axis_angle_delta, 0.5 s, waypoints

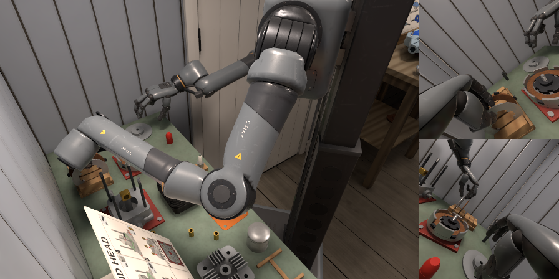R 505 -8 89, 39 31 -87, 68 54 50, 64, tips 17 6 124, 27 86 125, 6 87 125, -13 40 67. L 580 275 116, 16 -15 -97, -73 65 -22, 10, tips 16 -34 123, 25 -60 124, 6 -60 124, -13 -40 67. Base. Camera 69 783 743, 20 -72 -66, -97 -25 -2

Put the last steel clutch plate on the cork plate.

right gripper: 6.4; thumb: 0.0 -0.1 0.0; index: 0.0 0.0 0.0; ring: 0.0 0.1 -0.1
left position: 0.0 0.0 -0.3; gripper: 0.7; thumb: 0.0 -0.2 0.0; index: 0.0 0.2 0.0; middle: 0.0 0.2 0.0; ring: 0.0 0.0 0.0
base: 0.0 0.0 0.0
